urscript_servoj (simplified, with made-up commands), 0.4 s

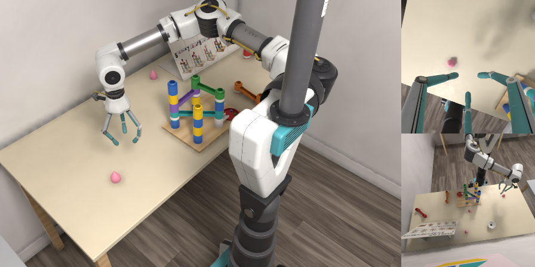R joints 98 9 -109 76 -79 75 -20, 534 84 918, -1 -1 -100, -12 -99 1, 56, tips 0 -34 200, 29 17 199, -30 17 200. Torso joints 380. Base. Camera -281 580 1873, 47 -52 -71, -74 -67 0
servoj([1.7069, 0.1636, -1.9071, 1.3187, -1.3792, 1.3047, -0.3439])
rq_move(174)
set_thumb([0.000, -0.034, 0.200])
set_index([0.029, 0.017, 0.199])
set_middle([-0.030, 0.017, 0.200])
set_torso([0.380])
set_base([0.000, 0.000, 0.0000])

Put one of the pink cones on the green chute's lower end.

servoj([1.5958, -0.0362, -1.9256, 1.1205, -1.4139, 1.2547, -0.3222])
set_index([0.029, 0.016, 0.199])
set_base([0.000, 0.000, -0.0001])
